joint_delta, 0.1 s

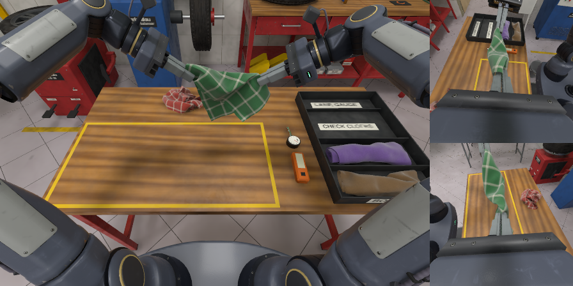R joints -5 17 -7 78 36 80 -94, 499 -124 307, 12 80 -58, 99 -10 6, 2. L joints 20 25 45 73 13 77 -72, 484 65 330, 0 -79 -61, -100 0 0, 2. Torso joints 431. Base. Head 0 52. Camera 48 0 618, 61 0 -79, 0 -100 0

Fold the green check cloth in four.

R534510508538564489449501 L441505480442438552554498 B500500500
